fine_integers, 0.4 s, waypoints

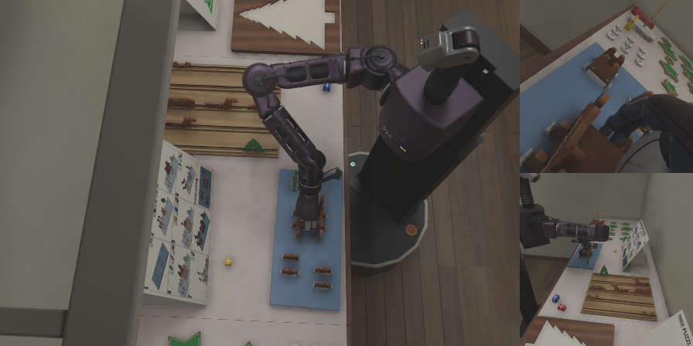R 387 -6 54, 0 3 -100, 66 75 2, 55, tips 13 6 105, 20 73 105, 5 74 105, -8 36 49, -18 34 45. Base. Camera 766 240 1485, -22 -29 -93, -80 60 0
38726,-623,5422,-11133,-29282,-401,5549,1283,561,10461,2017,7322,10529,524,7419,10528,-806,3555,4888,-1807,3418,4485,0,0,0

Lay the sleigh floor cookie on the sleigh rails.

38684,-620,5192,-11132,-29286,-413,4027,1318,1258,10462,1922,6741,10530,535,7239,10501,-810,3565,4874,-1785,3417,4501,2,-1,2
